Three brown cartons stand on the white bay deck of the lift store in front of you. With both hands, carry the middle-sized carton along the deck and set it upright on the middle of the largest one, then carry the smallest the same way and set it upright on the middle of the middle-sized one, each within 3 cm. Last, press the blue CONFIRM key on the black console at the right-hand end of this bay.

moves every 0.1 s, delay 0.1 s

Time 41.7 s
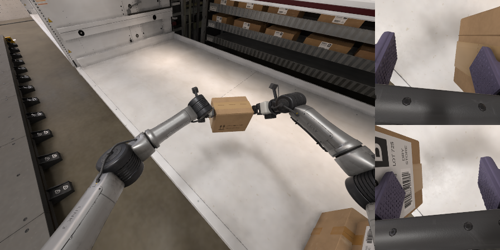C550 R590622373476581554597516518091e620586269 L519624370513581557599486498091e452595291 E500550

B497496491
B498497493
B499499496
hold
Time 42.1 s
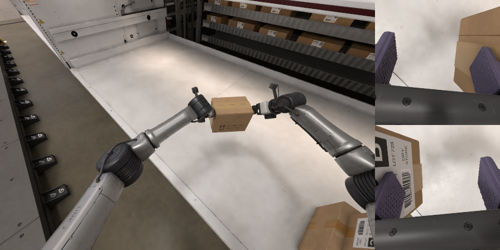C550 R590622373476581554597516518091e620586269 L519623370513581557599486498091e451595291 E500550

B499499498
B498498496
B497497492
B497497490
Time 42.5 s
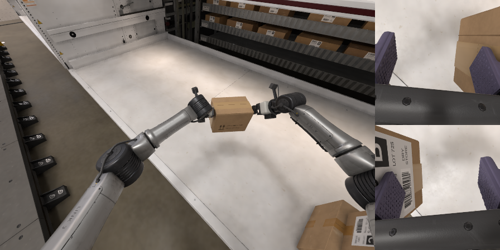C550 R590622373476581554597516518091e620586269 L519623370513581557599486498091e451595291 E500550

B496496488
B495495486
B495494484
B495494483
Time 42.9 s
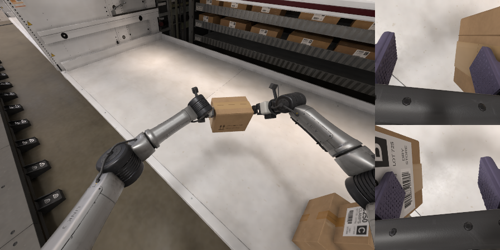C550 R590622373476581554597516518091e620586269 L519623370513581557599486498091e451595291 E500550

B494494483
B494493483
B495493483
B495494484
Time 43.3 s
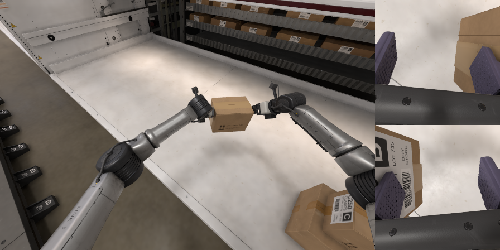C550 R590622373476581554597516518091e620586270 L519623370513581557599486498091e450595291 E500550

B495495486
B496495488
B497496490
B498497492
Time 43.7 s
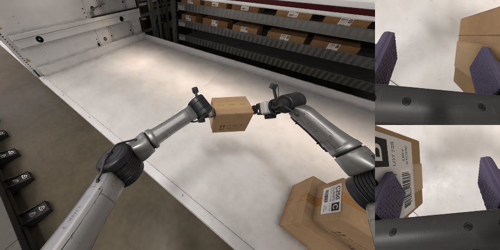C550 R590622373476581554597516518091e620586270 L519623370513581557599486498091e451594291 E500550

B499498494
hold
B499499498
B499498497
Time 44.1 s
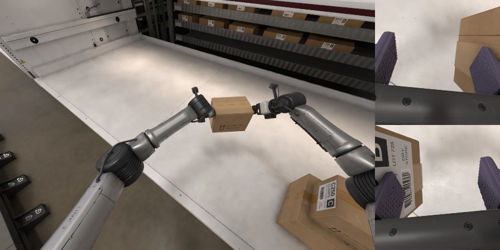C550 R590622373476581554597516518091e620586269 L519623370513581557599486498091e451595291 E500550

B498497494
B497497491
B497496488
B497494486
